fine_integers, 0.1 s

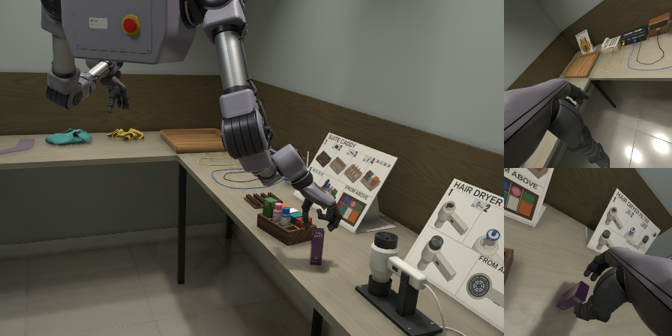R 215 -484 124, -1 0 -100, 30 -95 0, 52, tips 15 13 124, 23 80 125, 5 80 125, -11 40 66, -27 38 59. L 592 424 326, 0 0 -100, -100 0 0, 96, tips 15 12 123, 26 -105 124, 5 -106 125, -16 -106 122, -40 -102 103. Base. Camera -1123 -677 668, 92 28 -28, 31 -95 5
21517,-48416,12416,31013,4758,-91,5188,1467,1334,12406,2349,7998,12509,500,8047,12516,-1130,3997,6563,-2715,3810,5919,59244,42415,32649,22215,-22213,5,9600,1503,1198,12309,2592,-10543,12444,500,-10620,12530,-1612,-10634,12168,-3972,-10203,10318,0,0,0

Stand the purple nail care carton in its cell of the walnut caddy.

21629,-48280,10724,31005,4778,-89,4316,1468,1776,12403,2350,7502,12509,500,7540,12516,-1143,3988,6563,-2743,3804,5927,59258,42485,32651,22221,-22212,-2,9600,1501,1198,12309,2592,-10543,12444,500,-10620,12530,-1612,-10634,12168,-3972,-10203,10318,4,4,1
